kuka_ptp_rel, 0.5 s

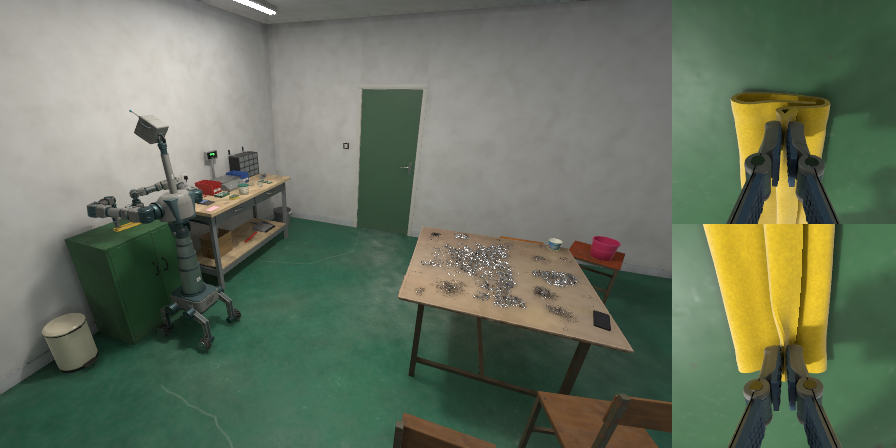R joints 102 22 -106 80 -80 80 -30, 564 -95 936, 0 -1 -100, 100 -7 0, 4. L joints 99 24 -100 79 97 -83 -39, 571 106 940, -1 -1 -100, 100 -5 -1, 4. Torso joints 336. Base. Camera -1896 1628 1958, 33 -86 -39, -93 -36 1

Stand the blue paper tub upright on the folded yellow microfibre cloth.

R: PTP_REL {A1 -0.05, A2 -0.11, A3 0.00, A4 -0.15, A5 0.02, A6 0.05, A7 -0.01}
R: GRIP(29.7)
L: GRIP(29.8)
